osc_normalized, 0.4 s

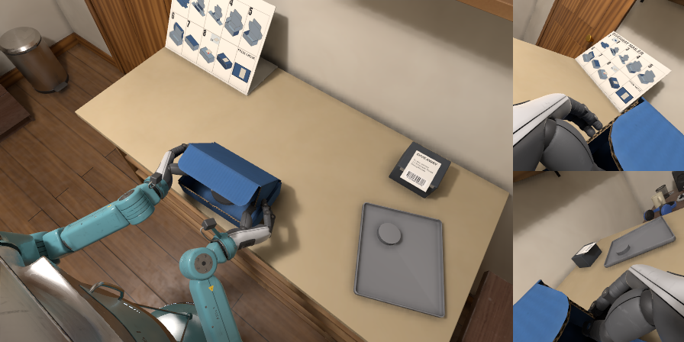R 512 -12 104, 86 43 -26, 40 -90 -16, 0, tips 16 36 125, 21 49 125, 6 52 125. L 517 209 101, 84 -47 -28, -43 -88 17, 65, tips 15 -7 125, 21 -87 125, 4 -87 125. Base. Camera 257 -188 833, 39 30 -87, 62 -79 1

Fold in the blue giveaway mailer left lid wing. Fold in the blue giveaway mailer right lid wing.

[-0.001, -0.005, -0.020, 0.000, 0.000, 0.000, 1.00, 0.000, 0.000, 0.000, 0.000, 0.000, 0.000, 0.000, 0.000, 0.000, -0.047, 0.009, 0.008, 0.000, -0.001, -0.070, -0.36, 0.000, 0.000, 0.000, 0.000, 0.000, 0.000, 0.000, 0.000, 0.000, 0.000, 0.000, 0.000]
